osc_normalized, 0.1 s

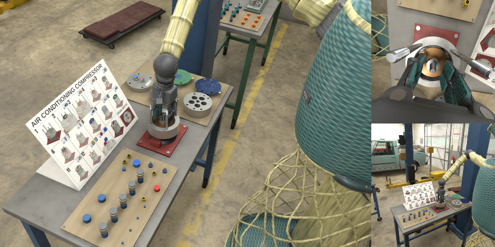R 628 -195 111, 1 1 -100, 89 -46 0, 45. Camera 570 760 991, -2 -72 -69, -100 -3 7

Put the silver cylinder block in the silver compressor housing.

[0.000, 0.001, 0.150, 0.000, 0.000, 0.000, 0.20]
